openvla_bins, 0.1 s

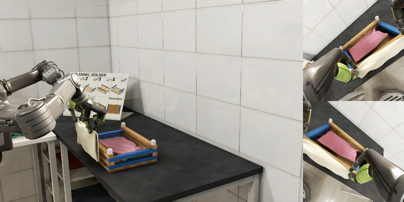R -223 111 1350, -4 97 25, 84 -10 53, 1, tips 14 29 125, 18 45 124, 7 45 63, -10 43 56, -22 42 51. L -317 79 1514, 2 99 13, -92 7 -38, 1, tips 16 -32 124, 17 -50 125, 7 -45 63, -10 -43 56, -22 -42 51. Base. Camera 549, -3 -98 -21

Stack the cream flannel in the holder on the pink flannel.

130 129 129 128 128 128 0 128 128 128 128 128 128 128 128 128 128 128 128 128 128 128 131 128 130 128 128 128 0 128 128 128 128 128 128 128 128 128 128 128 128 128 128 128 128 128 128
